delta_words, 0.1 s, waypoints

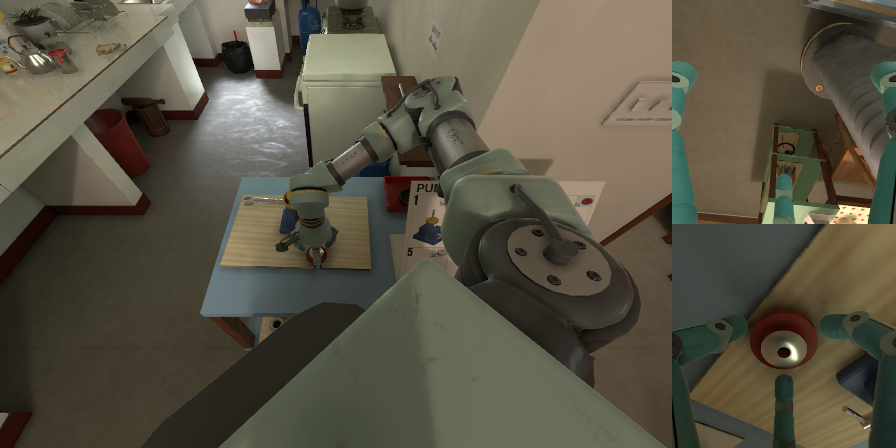R -53 629 379, 0 100 0, -15 0 99, 66, tips 0 -41 143, 35 20 143, -35 21 143. L -434 237 70, 0 100 0, 75 0 66, 142, tips 0 82 147, 71 -41 147, -71 -41 147. Base. Head -41 53. Camera 665, 0 80 60, 100 0 0

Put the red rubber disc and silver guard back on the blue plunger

R left 1 down 13 tipaway 0 close 1t500500500i500500500m500500500 L right 1 tipaway 0 B500500500
